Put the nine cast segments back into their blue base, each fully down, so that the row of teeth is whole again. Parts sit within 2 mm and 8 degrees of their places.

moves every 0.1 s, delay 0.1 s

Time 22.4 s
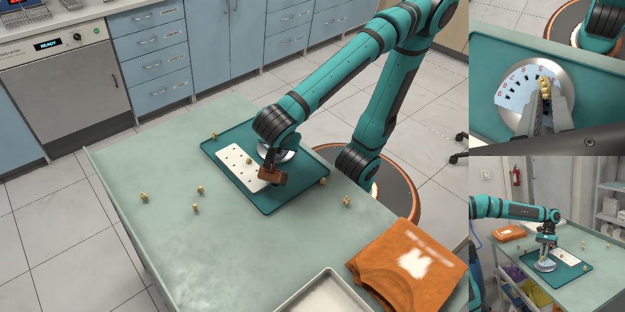C546 R539675425523581554593499463013

hold
hold
R501498501
R501492501
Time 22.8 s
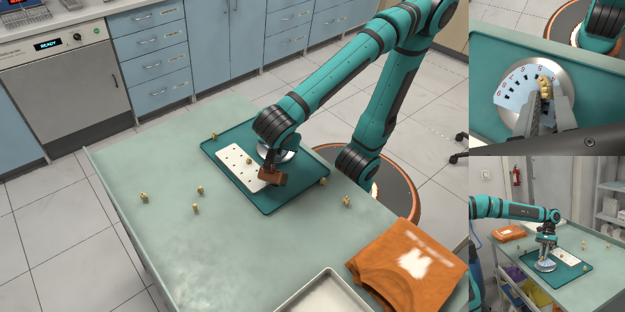C546 R539675425523581554593499463018

R500485500499501500500
R495477498498503500500
R486475494496506502515
R470478487492514505500
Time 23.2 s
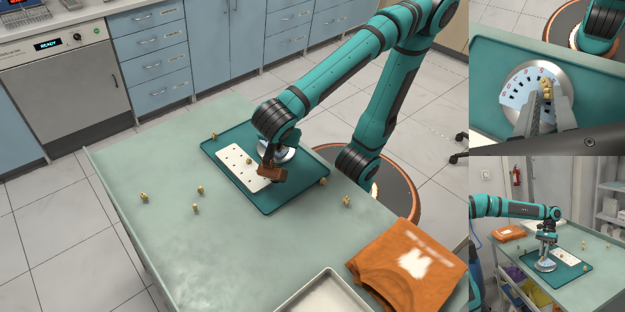C546 R538669424524582551592498460020

R456485481488523508500
R448491477484530511500
R446495477484532513500
R448497477484533515500
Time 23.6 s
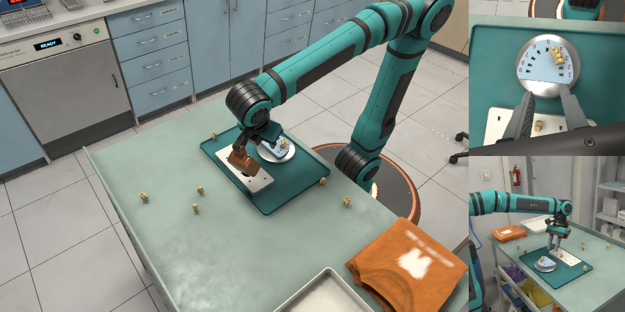C546 R522665417527592530576499435033

R448499477486533517500
R448500477487533519500
R448500477489533520500
R448501477491533521500
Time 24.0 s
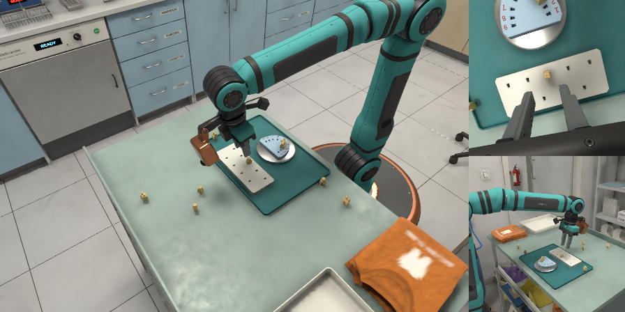C546 R504665409515599507546499411033

R448502477493533522500
R448502478495533523500
R448503478497533523500
R448503477499533523500
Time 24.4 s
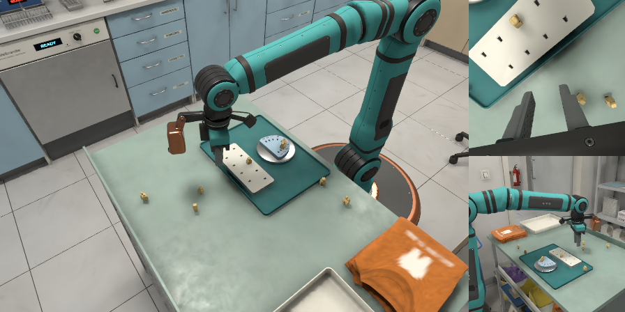C546 R488666402494600499513500401033

R447504476502533523500
R446504476504533523500
R444505476506533522500
R442506475508533522500
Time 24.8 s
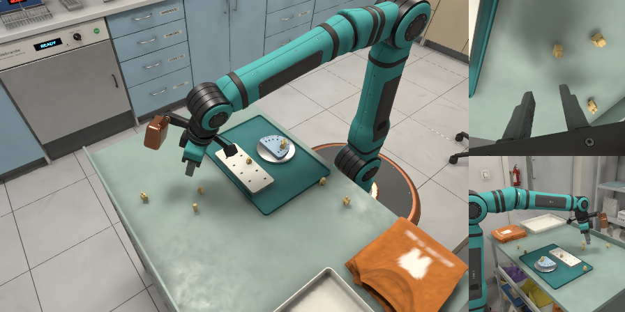C546 R470668394470595508474500403033

R441507474510532521500
R442509474511529519500
R445510476510525515500
R456510481508518511500
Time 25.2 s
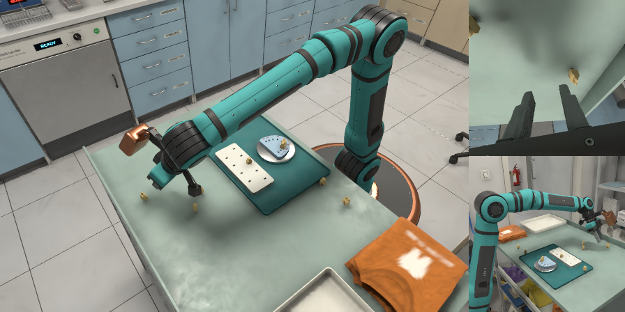C546 R448671385457583534438500421033

R468508486505511507500
R483504492503505504500
hold
R499499499
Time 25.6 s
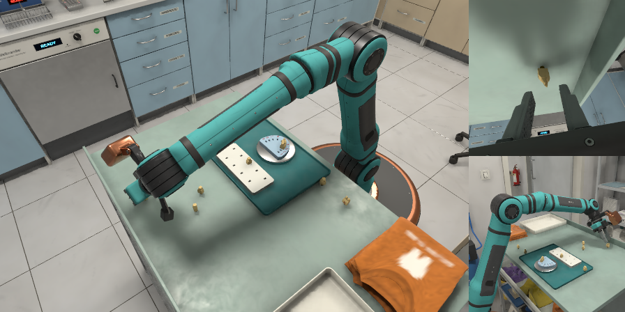C546 R439673381456579542431500428033

hold
hold
R501503501
R500507503
R500511504500499499500
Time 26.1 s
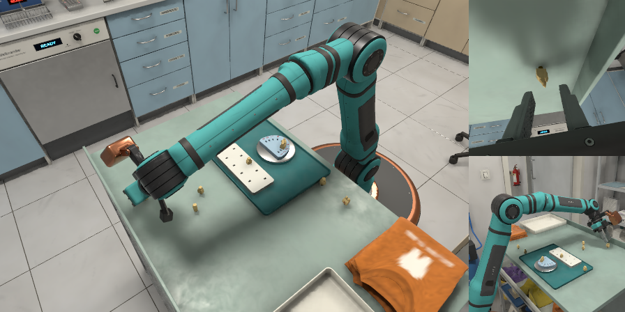C546 R439674381455579542431500428033

R499513505
R499513504
R499511504
R499508502
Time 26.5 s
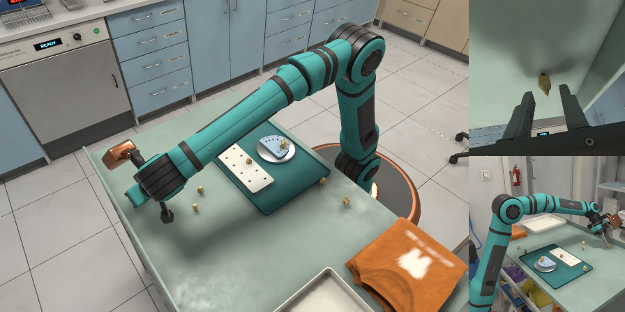C546 R438679382456579542431500427033

R500504502
R500502501
hold
hold
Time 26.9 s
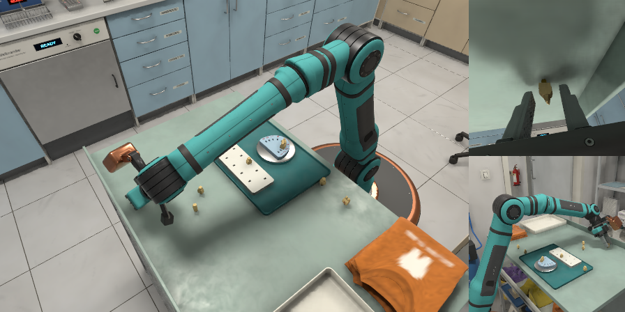C546 R438681383456579542431500427033

R501498500501500500467
hold
hold
hold
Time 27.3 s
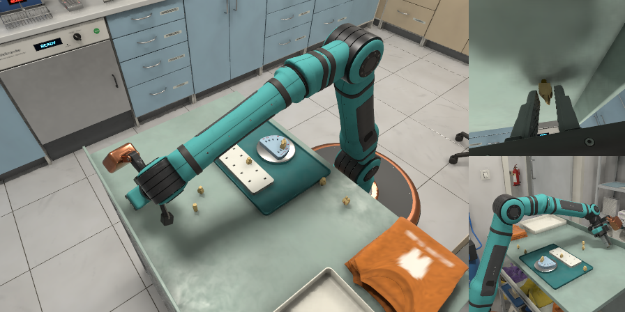C546 R438681383456579543431501427015

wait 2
R501497500
R501494500
R501490500
R501484500
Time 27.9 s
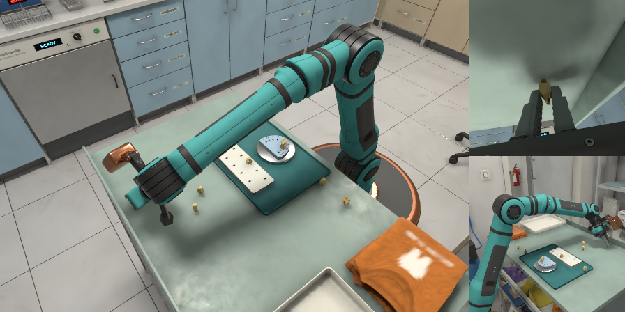C546 R438680383456579543431501427014

R501482500
R501481500
R501485500
hold
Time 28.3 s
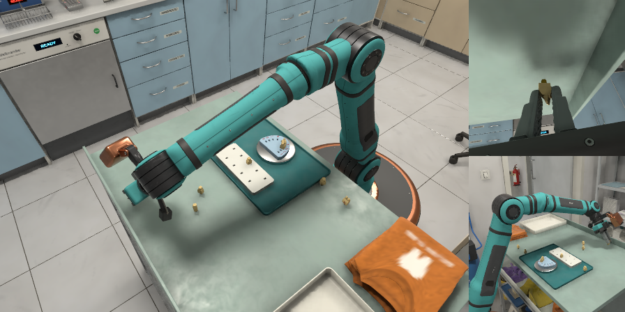C546 R438674383456579543431501427014

hold
hold
hold
R508491504
R517483508
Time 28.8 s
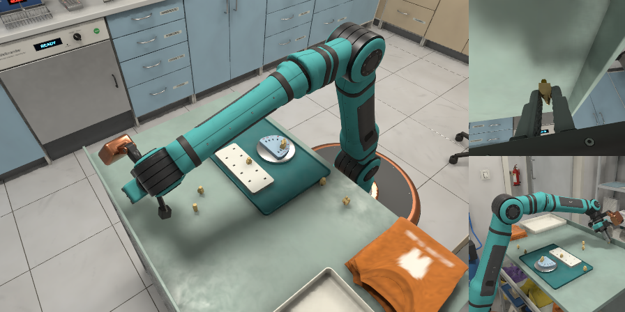C546 R438673383456579543431501427014

R535477517499502501500
R551476525
R563480531500503500500
R570483534500503499500
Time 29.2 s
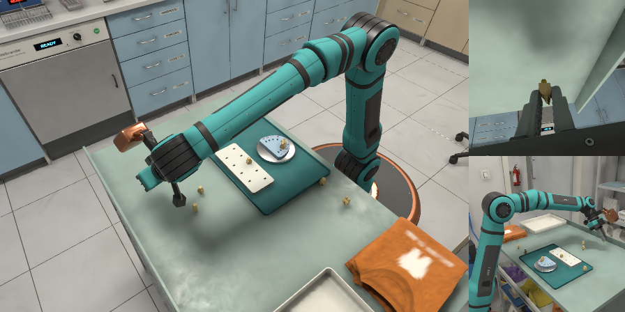C546 R452666390456579543430500428014

R572487535500504499500
R573490535500505499500
R573492536500505500500
R573494536500505500500
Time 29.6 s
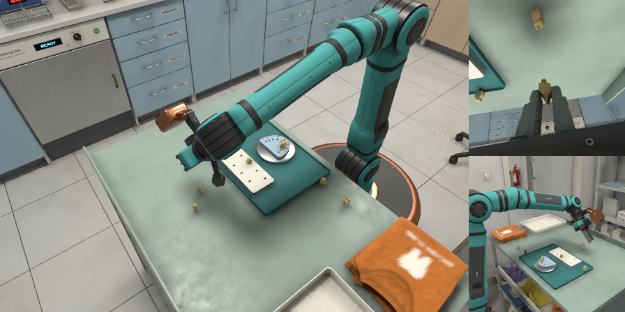C546 R476662402458579545427500432014

R573496536500504500500
R573497536500504499500
R573498536500504499500
R573499537500504499500
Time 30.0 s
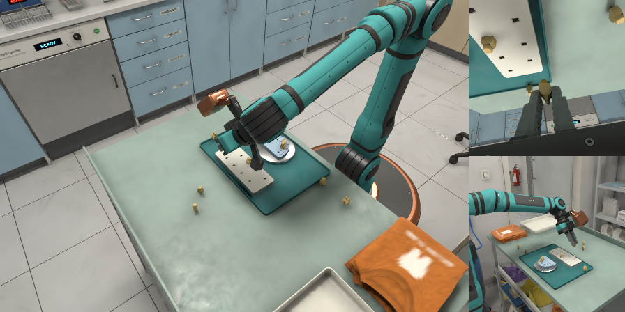C546 R500661415460579547424499435014

R573500536500504499500
R572502536500504499500
R569504534500504499500
R564505532500504499500
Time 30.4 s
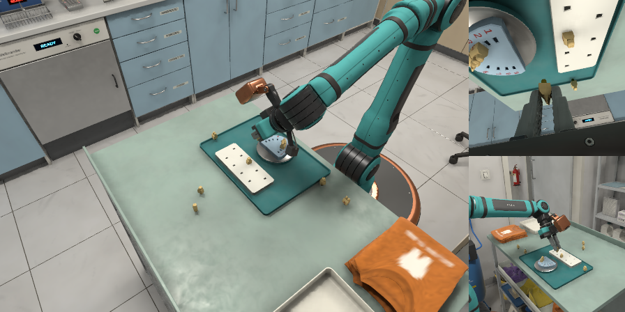C546 R524662427462579548421499439014

R550507525
R534509517
R517508508
hold
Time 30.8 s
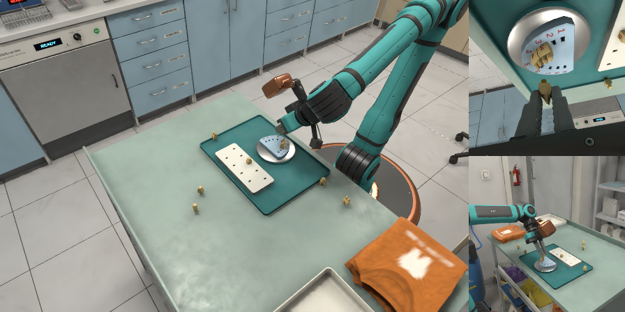C546 R538665434463579549420500440014

R502501501
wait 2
R501502501
R501505501
R501510501
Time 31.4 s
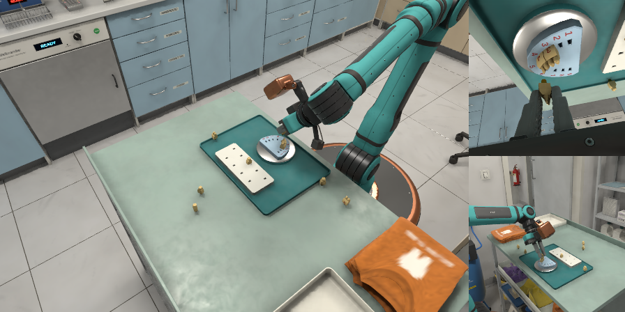C546 R538666434464579549420500440014

R501512501
R501513501
R501513501
R501511500
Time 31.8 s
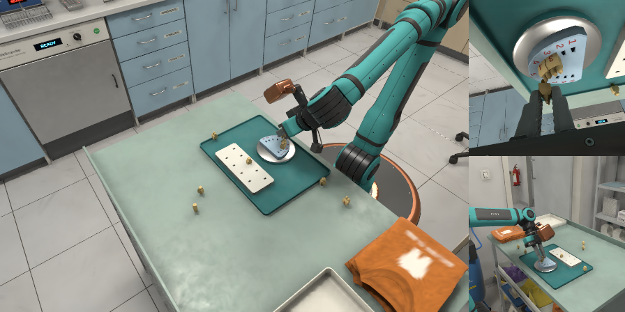C546 R538670434464579549420500440014

R500510500
R500508500
R500508501
hold
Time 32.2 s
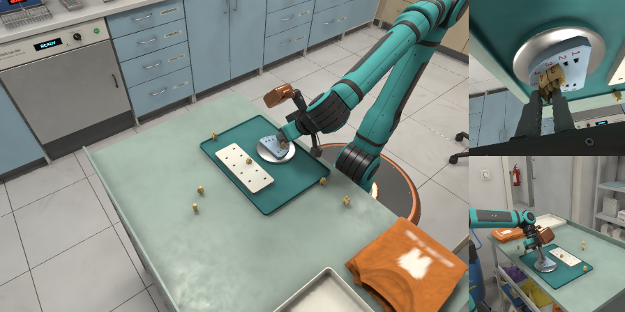C546 R538673434464579549420500440014

R501503502500500501500
hold
hold
hold
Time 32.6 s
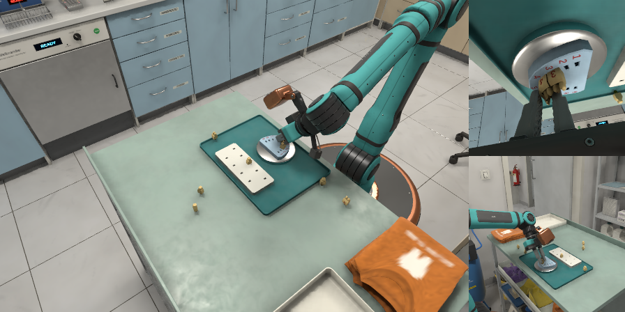C546 R538674434463579549420499441014

R501502502501500499515
R501502502501500499505
R500501501
hold
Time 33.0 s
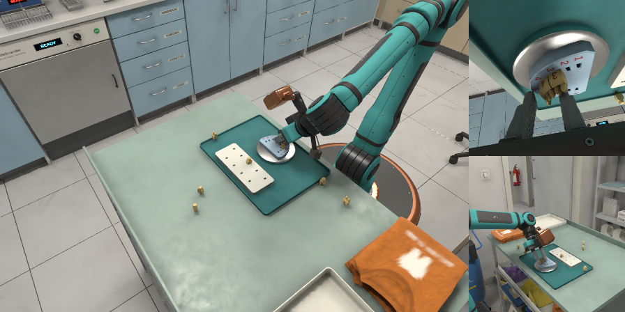C546 R538675434464579549419500441019

R501495501
R501488501
R503480498500498501500
R505475494500493501500
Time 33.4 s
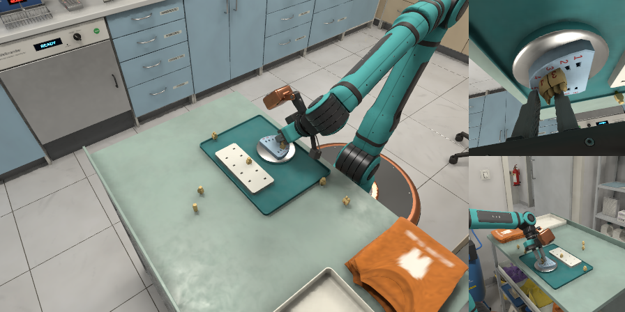C546 R538673434464579549420500441019

R509476487500484500514
R514481481500473500500
R516488477500465500500
R518494476500461500500
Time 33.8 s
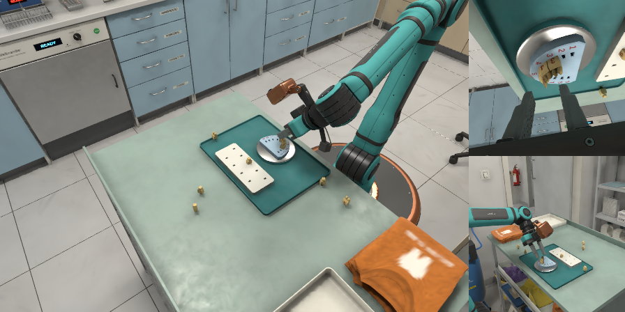C546 R541666429454579541433500426033

R517496476499459500500
R517498476499458500500
R517499476499458500500
R517499475499458500500
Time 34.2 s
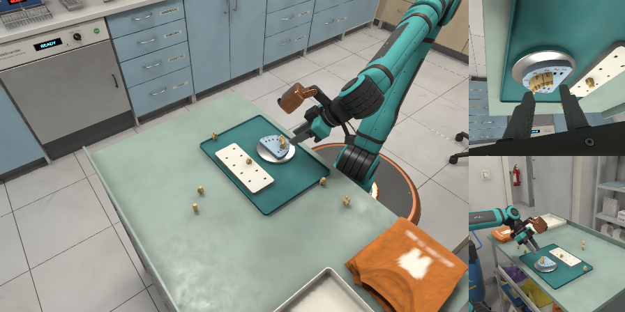C546 R547664421440579516475501403033

R517500475499458500500
R517500476499458500500
R516501477499460500500
R515502478499462500500
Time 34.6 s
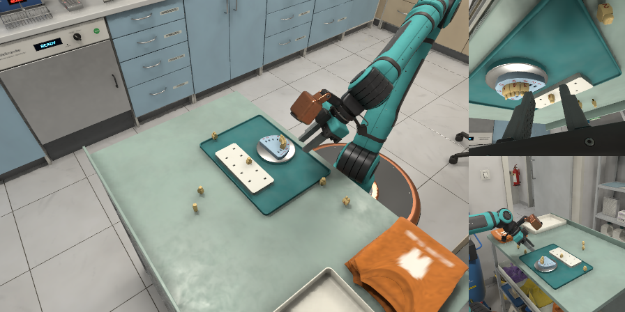C546 R553665413440579487523501403033

R514501479499464500500
R514501480498466500500
R514501481498467500500
R513502481499468500500
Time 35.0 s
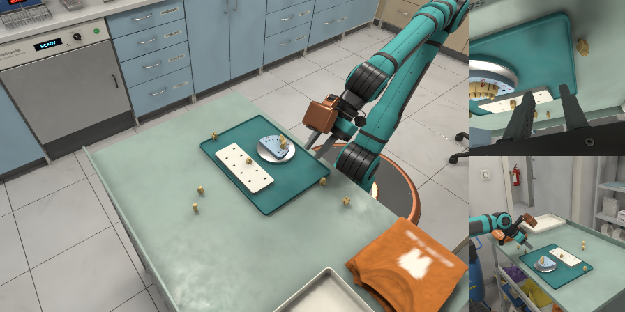C546 R557665407449579466557501418033

R513502480499467500500
R513503480499466500500
R515503479499464499500
R516504478500462499500
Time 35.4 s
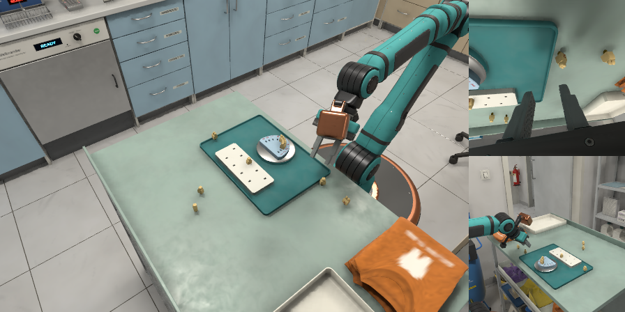C546 R562666401466579449583501445033

R517504476500460499500
R517505474500459499500
R518506474499458499500
R519507473500458499500
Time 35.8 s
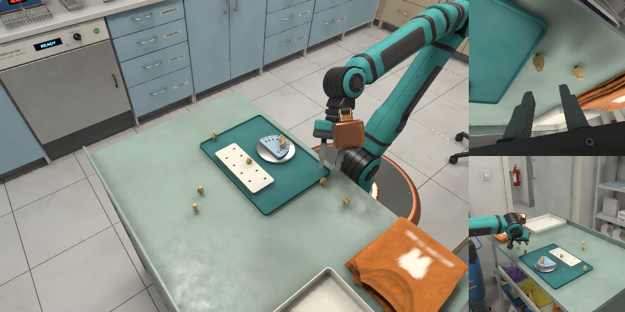C546 R568668392495579439600501493033

R520508473500459499500
R521509473500461499500
R520510475500467499500
R517511478500476499500
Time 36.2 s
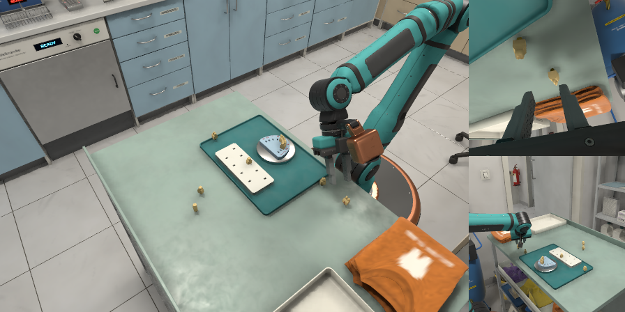C546 R574670384520579442594501534033

R513508484500485499500
R508504491
hold
hold
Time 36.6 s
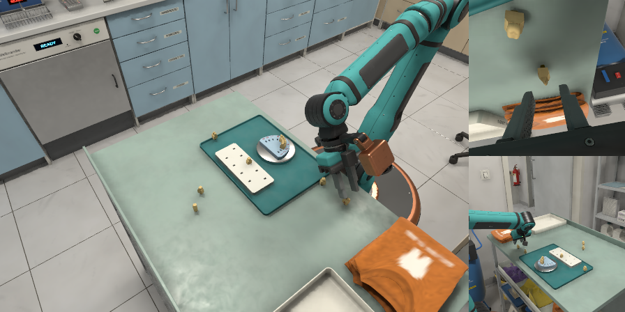C546 R579674377533579449584500555033

hold
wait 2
R500500501
hold
hold
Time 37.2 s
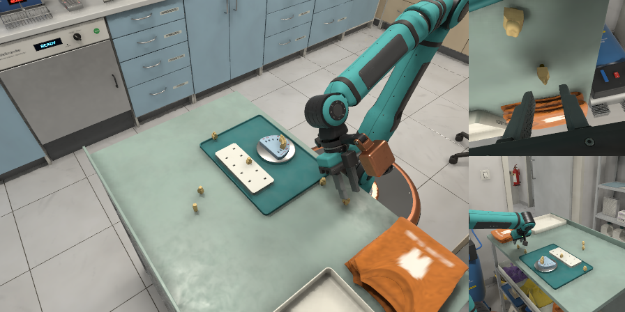C546 R579674377533579449584500555033

hold
R501503500500499500500
R502507499
R502512498500498499500
R502513498
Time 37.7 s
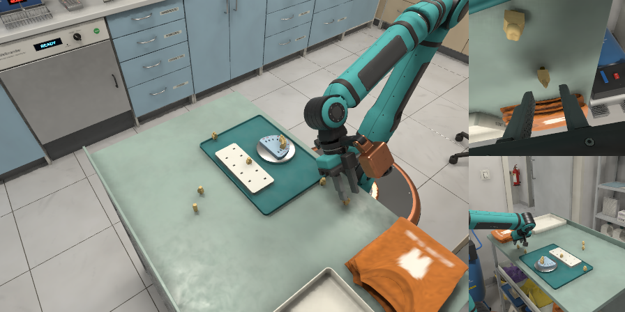C546 R579676377534579449583500555033

R502513498
R502511498
R502508499
R502505500
